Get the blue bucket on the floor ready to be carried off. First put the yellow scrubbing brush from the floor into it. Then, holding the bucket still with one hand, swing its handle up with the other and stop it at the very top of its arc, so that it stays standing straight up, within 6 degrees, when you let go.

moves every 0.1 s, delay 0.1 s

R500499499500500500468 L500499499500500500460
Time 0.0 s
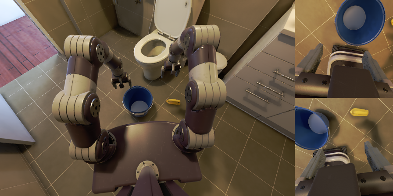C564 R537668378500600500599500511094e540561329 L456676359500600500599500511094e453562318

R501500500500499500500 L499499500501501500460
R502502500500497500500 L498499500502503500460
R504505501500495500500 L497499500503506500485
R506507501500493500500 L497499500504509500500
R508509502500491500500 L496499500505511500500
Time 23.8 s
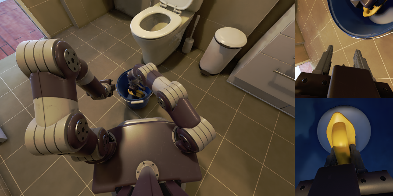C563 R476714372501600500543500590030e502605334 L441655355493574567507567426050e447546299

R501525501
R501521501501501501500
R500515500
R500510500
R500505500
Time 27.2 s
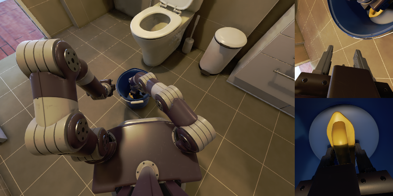C563 R477726372500600501544499590050e502616334 L441655355494574567507567426050e447546299

R500470501
R500465500
R500462500
R501460500499501500500
R502460501499501501500
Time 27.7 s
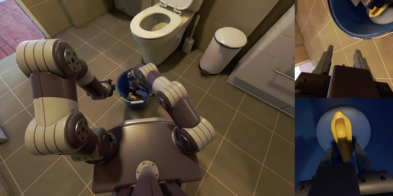C563 R477708373500600501545499589050e502599334 L441656355494574567507567426050e447546299

R501459501500501502500
R500460501500502503500
R500461502500502503500
R501461503499502503500
R501459504499502504500
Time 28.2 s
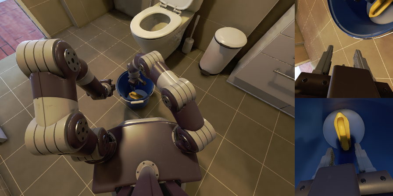C563 R477688374495600501547501588050e506581332 L441655355494574567507567426050e447546299

R504460507500502504500
R510462511500502504500
R515467516500502504500
R518474520500502504500
R521481524500502504500
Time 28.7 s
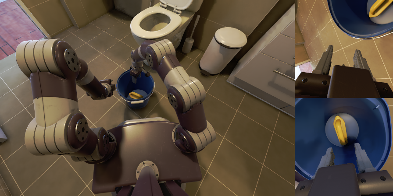C563 R483670380487599502550505586050e514569331 L441655355494574567507567426050e447546299

R524487527500502504500
R526493528500502504500
R526498528500502503500
R523503526500502503500
R517508522501501503500
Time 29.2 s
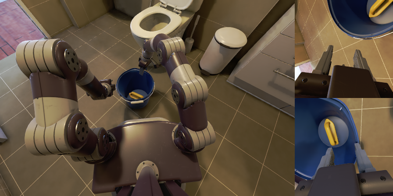C563 R495667395481598502553509584050e524573338 L441655355493574567507567426050e447546299

R510511516501501503500
R503512509
R500509504501501501500
R499504501
hold
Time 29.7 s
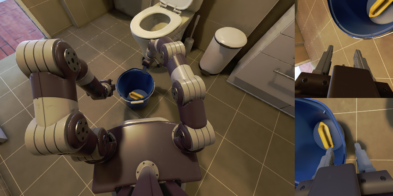C563 R498672399478597503554510584050e526579341 L441655355493574567507567426050e447546299

hold
hold
R499503501500500500495
R498508501
R497514501500500500495
R497517502
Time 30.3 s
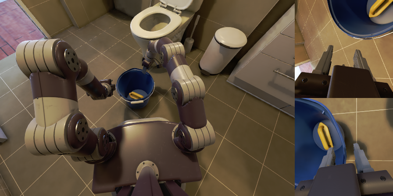C563 R497675400478597503554510584040e525582342 L441655355493574567507567426050e447546299

R496519502500500500495
R496519502
R497515501501500500495
R497510501
R498504500
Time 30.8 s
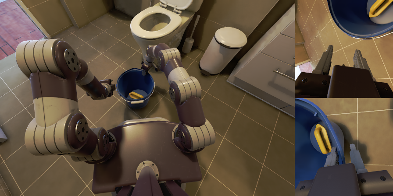C563 R495684401478597503554510584030e524590343 L441655355493574567507567426050e447546299

hold
hold
R500499500500500500494
hold
R500499500500500500494
